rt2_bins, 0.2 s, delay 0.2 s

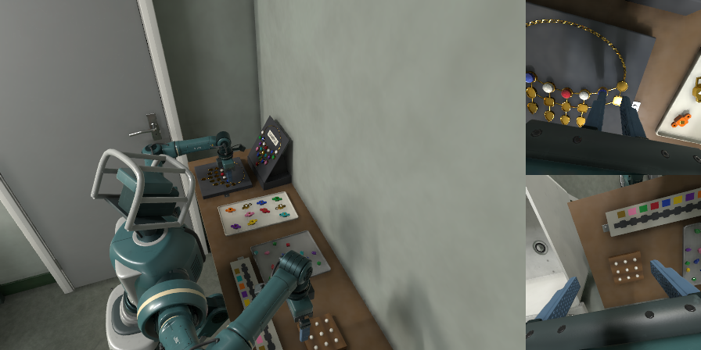R 353 -326 237, 0 0 -100, 0 100 0, 110. L 362 515 61, 1 -1 -100, 0 -100 1, 23. Base. Camera 157 -792 1124, 21 75 -63, 95 -31 -5

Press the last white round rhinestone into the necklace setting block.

0 128 128 128 128 128 128 0 138 91 129 128 128 128 202 128 128 128
